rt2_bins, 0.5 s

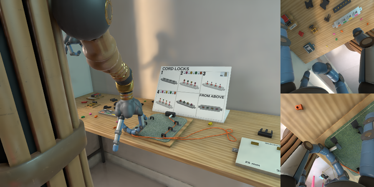R 349 -99 16, 7 -1 -100, -15 -99 0, 0, tips 0 -7 163, 137 0 165, -1 9 164, -132 0 168. L 578 342 344, 0 0 -100, 0 -100 0, 195, tips 0 110 179, 144 0 159, 0 -110 179, 26 0 114. Base. Camera -325 -431 419, 89 36 -27, 36 -93 -8

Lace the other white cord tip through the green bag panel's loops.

0 128 128 132 128 128 127 255 128 128 128 128 128 128 128 128 128 128 128 128 128 128 128 128 128 128 0 128 128 128 128 128 128 128 128 128 128 128 128 128 128 128
